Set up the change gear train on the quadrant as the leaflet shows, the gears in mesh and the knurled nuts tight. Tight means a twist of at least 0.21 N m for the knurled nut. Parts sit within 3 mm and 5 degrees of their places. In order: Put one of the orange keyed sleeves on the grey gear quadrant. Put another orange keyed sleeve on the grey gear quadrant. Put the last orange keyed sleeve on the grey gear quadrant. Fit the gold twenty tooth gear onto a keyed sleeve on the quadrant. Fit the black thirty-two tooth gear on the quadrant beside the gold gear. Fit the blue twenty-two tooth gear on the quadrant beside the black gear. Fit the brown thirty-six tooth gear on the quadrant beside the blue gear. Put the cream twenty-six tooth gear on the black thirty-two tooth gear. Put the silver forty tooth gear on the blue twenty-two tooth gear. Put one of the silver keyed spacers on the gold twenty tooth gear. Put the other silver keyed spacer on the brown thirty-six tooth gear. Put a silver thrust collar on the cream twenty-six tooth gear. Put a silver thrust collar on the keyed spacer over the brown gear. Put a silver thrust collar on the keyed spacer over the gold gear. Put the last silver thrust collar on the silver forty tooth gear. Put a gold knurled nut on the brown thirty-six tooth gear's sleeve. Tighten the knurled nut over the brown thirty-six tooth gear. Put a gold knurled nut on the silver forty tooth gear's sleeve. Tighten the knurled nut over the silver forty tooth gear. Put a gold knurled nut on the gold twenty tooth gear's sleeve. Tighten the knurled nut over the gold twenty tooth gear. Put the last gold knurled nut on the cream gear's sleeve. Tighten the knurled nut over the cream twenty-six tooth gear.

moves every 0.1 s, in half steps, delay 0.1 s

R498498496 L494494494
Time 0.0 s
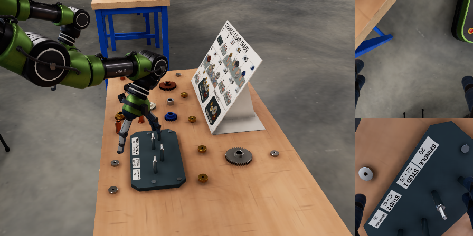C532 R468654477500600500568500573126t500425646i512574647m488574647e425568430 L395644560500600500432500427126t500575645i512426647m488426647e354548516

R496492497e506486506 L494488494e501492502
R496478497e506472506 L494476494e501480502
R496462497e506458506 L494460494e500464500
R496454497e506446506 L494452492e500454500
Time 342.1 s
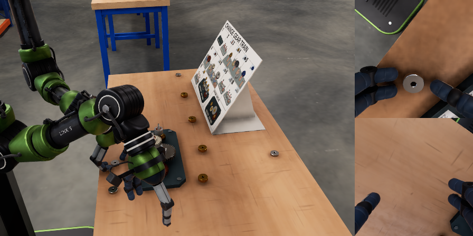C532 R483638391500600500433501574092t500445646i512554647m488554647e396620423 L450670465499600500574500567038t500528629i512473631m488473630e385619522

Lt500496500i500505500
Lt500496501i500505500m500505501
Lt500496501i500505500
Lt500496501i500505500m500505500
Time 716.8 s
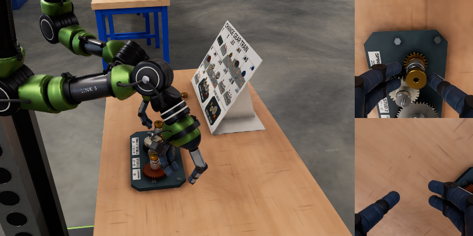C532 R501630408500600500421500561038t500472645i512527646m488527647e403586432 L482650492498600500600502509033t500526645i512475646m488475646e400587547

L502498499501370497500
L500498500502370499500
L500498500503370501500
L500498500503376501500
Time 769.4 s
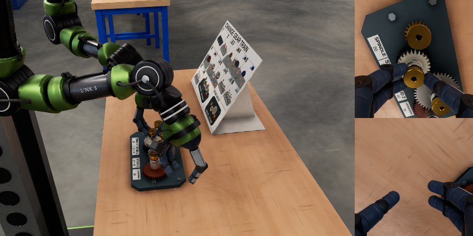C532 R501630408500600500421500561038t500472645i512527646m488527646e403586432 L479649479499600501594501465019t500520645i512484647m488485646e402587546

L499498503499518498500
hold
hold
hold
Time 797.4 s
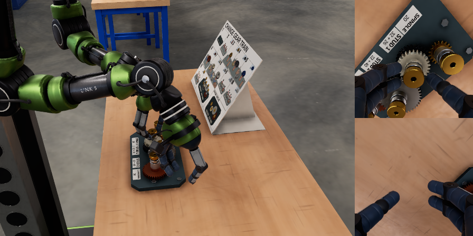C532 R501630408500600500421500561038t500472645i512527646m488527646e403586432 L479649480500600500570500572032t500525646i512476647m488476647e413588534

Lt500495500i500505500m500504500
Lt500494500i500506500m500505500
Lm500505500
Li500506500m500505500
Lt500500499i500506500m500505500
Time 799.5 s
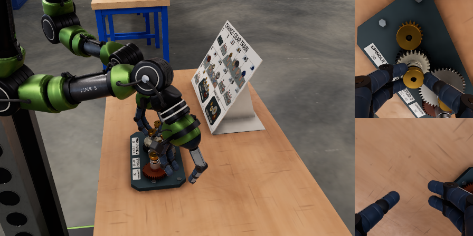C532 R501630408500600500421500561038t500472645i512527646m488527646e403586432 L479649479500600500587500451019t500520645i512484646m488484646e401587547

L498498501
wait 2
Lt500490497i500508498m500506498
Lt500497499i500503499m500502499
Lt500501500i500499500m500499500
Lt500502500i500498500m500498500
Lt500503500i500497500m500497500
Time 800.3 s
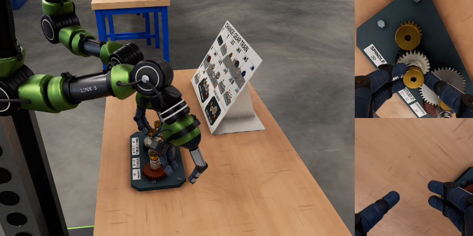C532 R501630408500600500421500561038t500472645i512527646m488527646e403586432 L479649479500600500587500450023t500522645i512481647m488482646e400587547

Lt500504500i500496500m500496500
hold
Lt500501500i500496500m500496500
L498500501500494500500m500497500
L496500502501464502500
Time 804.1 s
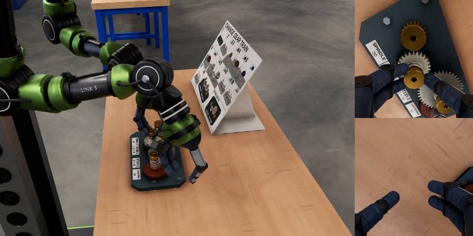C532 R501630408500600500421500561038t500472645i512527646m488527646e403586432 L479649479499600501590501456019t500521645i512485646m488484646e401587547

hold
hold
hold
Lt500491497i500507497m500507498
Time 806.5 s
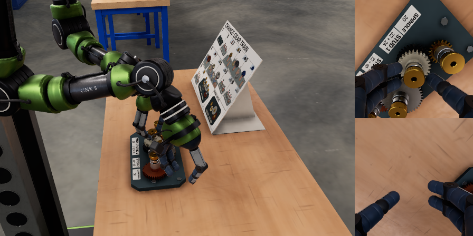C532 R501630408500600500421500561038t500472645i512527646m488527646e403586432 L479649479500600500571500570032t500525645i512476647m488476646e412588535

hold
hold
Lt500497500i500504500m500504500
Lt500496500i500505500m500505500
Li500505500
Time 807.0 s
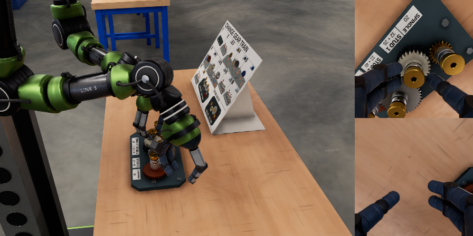C532 R501630408500600500421500561038t500472645i512527646m488527646e403586432 L479649479500600500570500571031t500525645i512477647m488477646e413587534

Lt500496500i500505500m500505500
Lt500501500i500505500m500505500
Li500505500m500505500
L498498501500504500500t500499500i500501500m500501500
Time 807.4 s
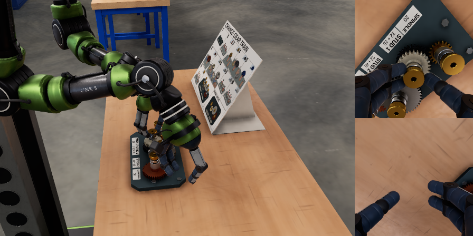C532 R501630408500600500421500561038t500472645i512527646m488527646e403586432 L479649479500600500570500571023t500522645i512482647m488483647e413587534

L498500501500530500500t500494499i500504499m500503499
L499500503500558500500t500489497i500507497m500506497
L497500504500580500500t500486495i500511495m500509496
L496500502499590498500t500488496
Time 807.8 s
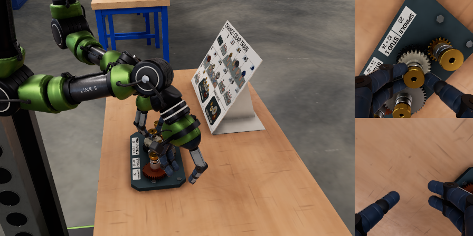C532 R501630408500600500421500561038t500472645i512527646m488527646e403586432 L479649479499600500582501558020t500521645i512483647m488484646e412588536

L496498502499596498500t500488496i500511496m500510497
L496498502499598498500
L496498502499598498500
L496498502499596498500
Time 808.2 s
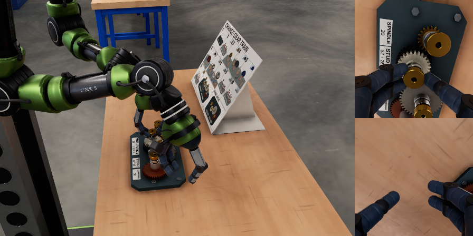C532 R501630408500600500421500561038t500472645i512527646m488527646e403586432 L479649479499600501600501510019t500520645i512484646m488485646e406588542

L496498502499596498500
L499498503497592499500
L498498501497568499500
hold
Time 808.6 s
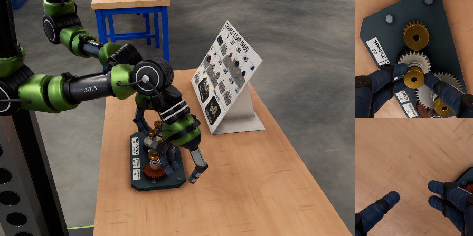C532 R501630408500600500421500561038t500472645i512527646m488527646e403586432 L479649479499600501592501460019t500521645i512484646m488485646e402587546

L498498501
L498498501499506498500
hold
hold
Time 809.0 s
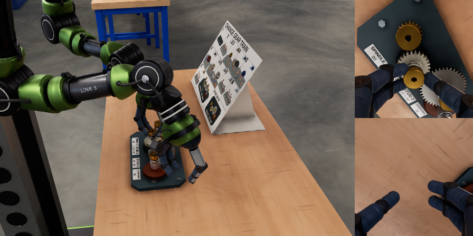C532 R501630408500600500421500561038t500472645i512527646m488527646e403586432 L479649479500600500586500450019t500520645i512484646m488485646e400587547

Lt500490497i500507498m500507498
Lt500497499i500502499m500502499
Lt500501500i500499500m500499500
Lt500502500i500498500m500498500
Lt500503500i500497500m500497500
Lt500504500i500496500m500496500
hold
Lt500501500i500496500m500495500
L498500501500494500500t500499500i500497500
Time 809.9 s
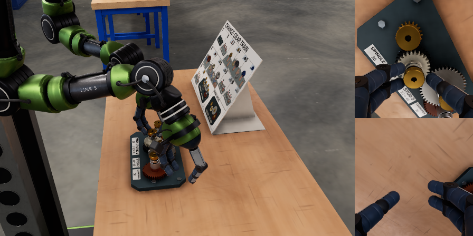C532 R501630408500600500421500561038t500472645i512527646m488527646e403586432 L479649479500600500586500450029t500525645i512479647m488480647e400587547

L498500501500464500500t500499500
L496500502501428502500
L498498501500400500500i500499500
L500498500500386500500
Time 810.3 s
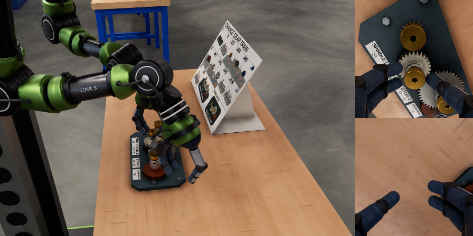C532 R501630408500600500421500561038t500472645i512527646m488527646e403586432 L478649479499600500593501463031t500525645i512477647m488476647e401587547

L502496499501380497500
L501496497501378497500
L501496497501378497500
L499498498502384499500
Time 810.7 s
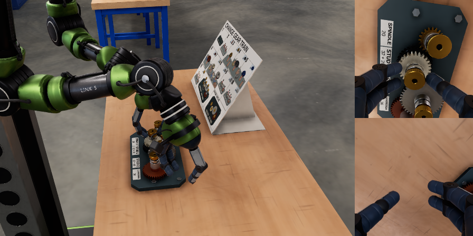C532 R501630408500600500421500561038t500472645i512527646m488527646e403586432 L478649480499600500597501525032t500525645i512476647m488476647e407588542

L500498500502414499500
L498498501
hold
hold
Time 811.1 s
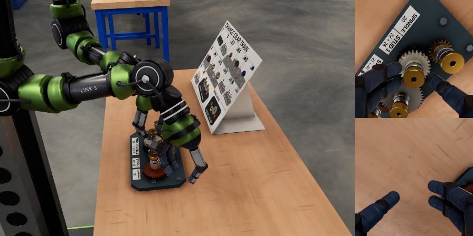C532 R501630408500600500421500561038t500472645i512527646m488527646e403586432 L479649480500600500572500569032t500525645i512476647m488476647e412588535

hold
hold
Lt500496500i500505500m500504500
Lm500505500
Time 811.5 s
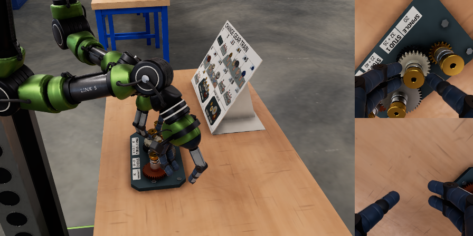C532 R501630408500600500421500561038t500472645i512527646m488527646e403586432 L479649480500600500570500571032t500525645i512476647m488476647e413588534

Lt500496500i500505500m500505500
Lt500496500i500505500m500505500
Lt500501500i500505500m500505500
Li500505500m500505500
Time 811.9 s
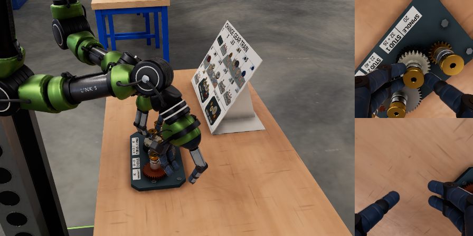C532 R501630408500600500421500561038t500472645i512527646m488527646e403586432 L479649480500600500570500571022t500521646i512482647m488482647e413588534

L498500501500504500500t500497499i500502499m500502499
L498500501500528500500t500491497i500504498m500504498
L499500503500558500500t500486496i500507497m500508497
L498500501500580500500t500486495i500509496m500509496
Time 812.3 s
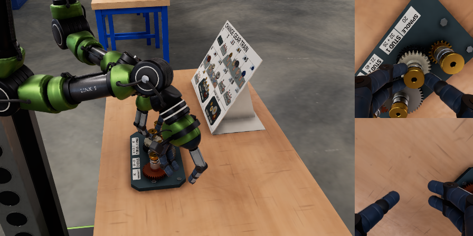C532 R501630408500600500421500561038t500472645i512527646m488527646e403586432 L479649480499600500575500566020t500521645i512484647m488483646e412588535

L498498501499592498500i500509497m500509497
L497498499499596498500t500488496
L497498499499596498500
L496498500499596498500
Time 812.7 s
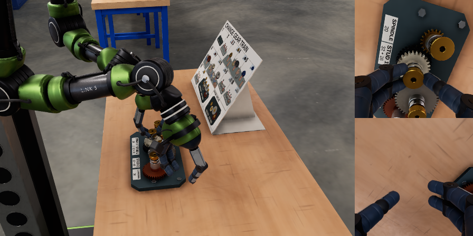C532 R501630408500600500421500561038t500472645i512527646m488527646e403586432 L479649479499600500597501523019t500520645i512484646m488483646e408588541

L496498502499596498500
L496498500499598498500
L496498500497592499500
L496498500497568499500
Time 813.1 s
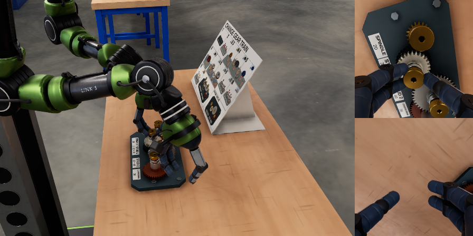C532 R501630408500600500421500561038t500472645i512527646m488527646e403586432 L479649479499600501596501471019t500520645i512484646m488484646e403587546

hold
hold
hold
hold
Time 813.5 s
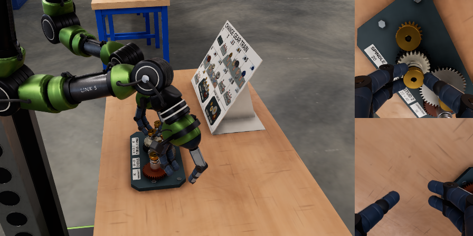C532 R501630408500600500421500561038t500472645i512527646m488527646e403586432 L479649479500600500587500450019t500520645i512484646m488484646e400587547

L496498500500500500500
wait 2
Lt500491497i500506498m500507498
Lt500497499i500502499m500502499
Lt500501500i500499500m500499500
Lt500502500i500498500m500498500
Lt500503500i500497500m500497500
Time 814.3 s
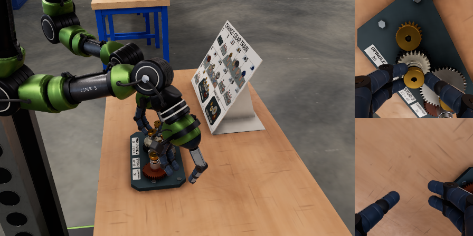C532 R501630408500600500421500561038t500472645i512527646m488527646e403586432 L479649479500600500586500450022t500522645i512483646m488483646e400587547

Lt500503500i500496500m500496500
hold
Li500496500m500496500
L498500501500494500500i500497500
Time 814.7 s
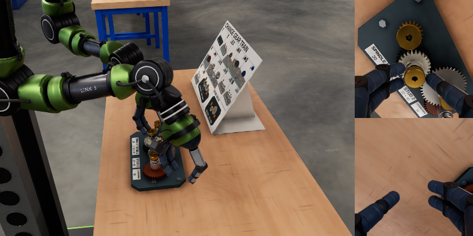C532 R501630408500600500421500561038t500472645i512527646m488527646e403586432 L478649479500600500586500450029t500525645i512479646m488479647e400587547

L498500501500464500500i500497500
L498500501500428500500
L498500501500400500500m500499500
L498498501499386498500
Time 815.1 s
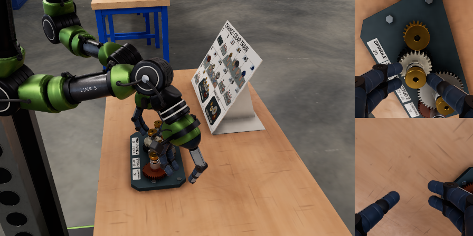C532 R501630408500600500421500561038t500472645i512527646m488527646e403586432 L478649479499600500595501470032t500525645i512476647m488477647e401587547

L500498500501380497500
L502496499501378497500
L502496499501378497500
L502496499502384499500
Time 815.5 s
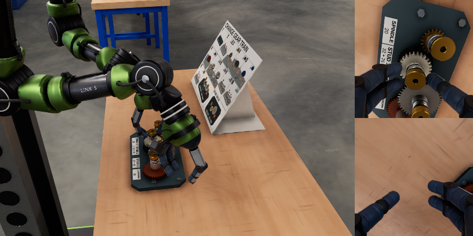C532 R501630408500600500421500561038t500472645i512527646m488527646e403586432 L478649480499600500594501533032t500525645i512476647m488476647e406588542

L500498500502414499500
hold
hold
hold
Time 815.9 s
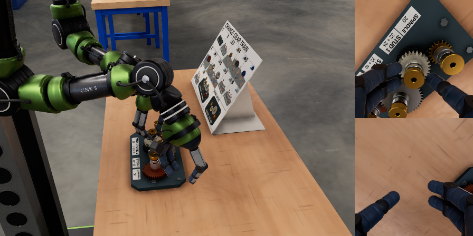C532 R501630408500600500421500561038t500472645i512527646m488527646e403586432 L479649480500600500571500570032t500525645i512476647m488476647e412588535

hold
hold
L498498501t500496500i500504500m500504500
Li500505500m500505500
Lt500496500m500505500
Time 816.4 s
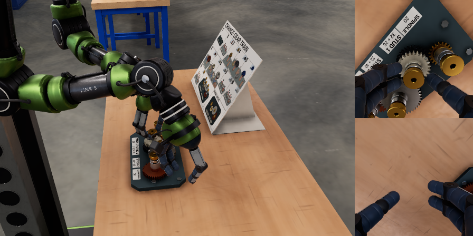C532 R501630408500600500421500561038t500472645i512527646m488527646e403586432 L479649480500600500570500571031t500525645i512477647m488477647e413588535

Lt500496500i500505500m500505500
Lt500501500i500505500m500505500
Lt500501500i500505500m500505500
L498500501500504500500i500502500m500500499
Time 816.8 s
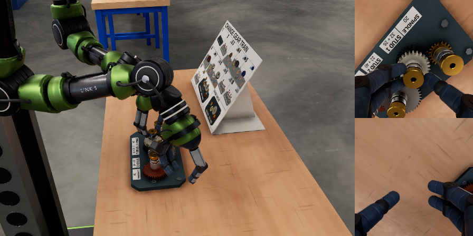C532 R501630408500600500421500561038t500472645i512527646m488527646e403586432 L479649480500600500570500571023t500522646i512483647m488482647e413588534

L499500503500530500500t500494499i500503499m500504499
L499500503500558500500t500489496i500506497m500507497
L499500503500580500500t500488496i500508497m500509497
L499498503499590498500t500491497i500507497m500507497
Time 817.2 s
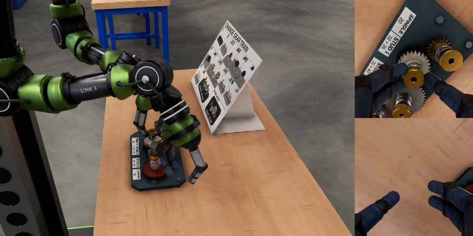C532 R501630408500600500421500561038t500472645i512527646m488527646e403586432 L479649480499600500582501558020t500520645i512484646m488483646e411588536

L498498501499596498500i500508498m500508498
L498498501499598498500t500490497i500509497m500509497
L498498501499598498500t500489497i500510497m500510497
L498498501499596498500t500488496
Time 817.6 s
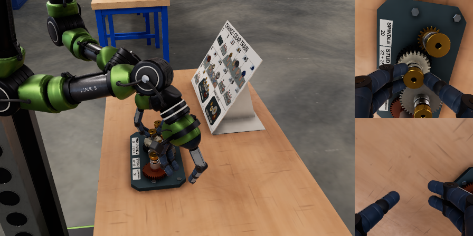C532 R501630408500600500421500561038t500472645i512527646m488527646e403586432 L479649479499600501600501510019t500520645i512484646m488484646e406588542

L498500501499596498500
L499498503497592499500
L501498502496568497500
hold
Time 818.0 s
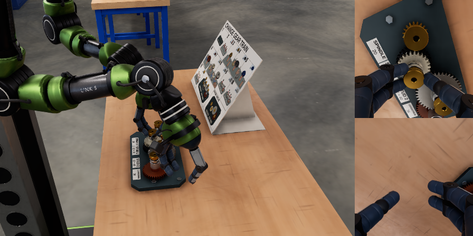C532 R501630408500600500421500561038t500472645i512527646m488527646e403586432 L479649479499600501592501460019t500520645i512485646m488484646e402587546

hold
hold
L500498500500502500500
hold
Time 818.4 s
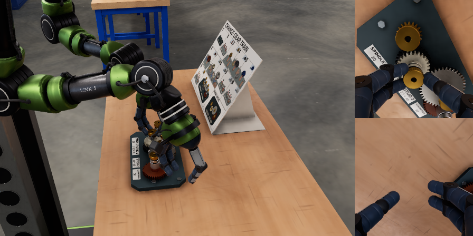C532 R501630408500600500421500561038t500472645i512527646m488527646e403586432 L479649479500600500586500449019t500520645i512485646m488484646e400587547

hold
Lt500491497i500507497m500507497
Lt500497499i500502499m500503499
Lt500501500i500499500m500499500
Lt500502500i500498500m500498500
Lt500503500i500497500m500497500
L498500501t500504500i500496500m500496500
Lt500503500
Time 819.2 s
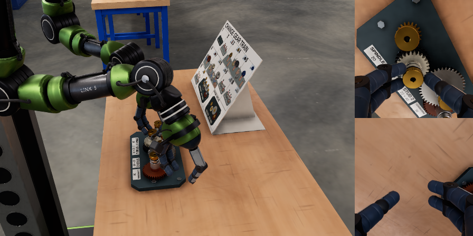C532 R501630408500600500421500561038t500472645i512527646m488527646e403586432 L479649479500600500586500449025t500523645i512481647m488480647e400587547

Lt500501500i500497500m500496500
L496500502500494500500i500497500
L496500502500464500500
L496500502501428502500
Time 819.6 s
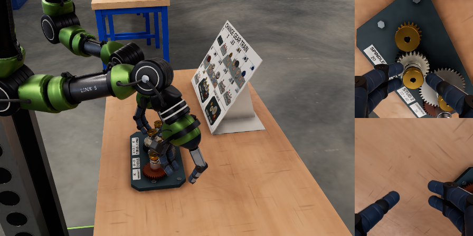C532 R501630408500600500421500561038t500472645i512527646m488527646e403586432 L479649479500600500587500451031t500525645i512477647m488476647e400587547

L497500499500400500500
L497498499500386500500
L499498498501380497500
L501498497501378497500
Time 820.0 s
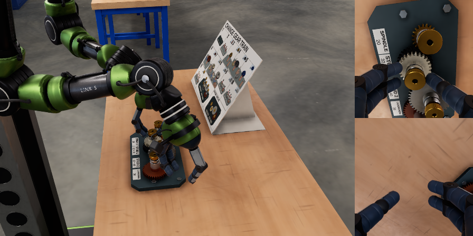C532 R501630408500600500421500561038t500472645i512527646m488527646e403586432 L478649480498600500600502500031t500525645i512476647m488476647e403587545

L502498499501378497500
L500498500502384499500
L498496501502414499500
hold
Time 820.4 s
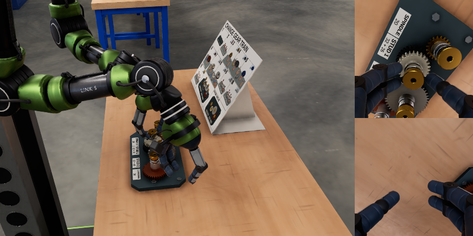C532 R501630408500600500421500561038t500472645i512527646m488527646e403586432 L479649480500600499580501560031t500525645i512476647m488476647e410588538

L498498501
hold
hold
hold
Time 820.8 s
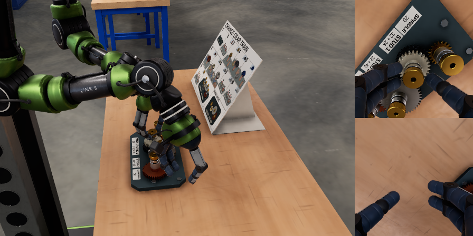C532 R501630408500600500421500561038t500472645i512527646m488527646e403586432 L479649480500600500570500571031t500525645i512476647m488476647e412588535

Lt500497501i500505500m500505500
Lt500496501
Lt500496500i500505500m500505500
Lt500494500i500505500m500505500
Lt500499500i500505500m500505500
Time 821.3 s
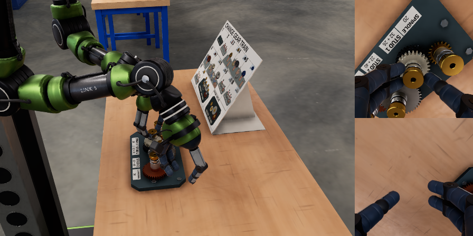C532 R501630408500600500421500561038t500472645i512527646m488527646e403586432 L479649480500600500570500571024t500522646i512481647m488480647e413588535

Li500506500m500506500
Lt500494498i500504499m500504499
Lt500488496i500506497m500506497
L498500501500504500500t500484494i500509496m500509496
L498500501500528500500
L498498501500558500500i500510496m500510496
